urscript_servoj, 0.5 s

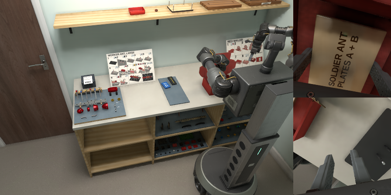R joints 123 41 -120 100 -74 26 -80, 530 -325 1048, 0 10 -100, 72 -69 -7, 30. L joints 93 -7 -119 81 -62 7 87, 498 -20 818, 0 0 -100, 100 -4 0, 99. Torso joints 721. Base. Camera -801 983 2037, 72 -20 -66, -27 -96 0
servoj([2.1456, 0.7242, -2.0981, 1.7418, -1.2886, 0.4493, -1.3904]) # right
rq_move(185) # right
servoj([1.6167, -0.1282, -2.0704, 1.4113, -1.0754, 0.1241, 1.5193]) # left
rq_move(24) # left
set_torso([0.721])
set_base([0.000, 0.000, 0.0000])

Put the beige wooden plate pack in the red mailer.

servoj([1.6191, -0.1302, -2.0705, 1.4146, -1.0780, 0.1219, 1.5192]) # left
rq_move(0) # left
set_base([0.000, 0.000, 0.0006])
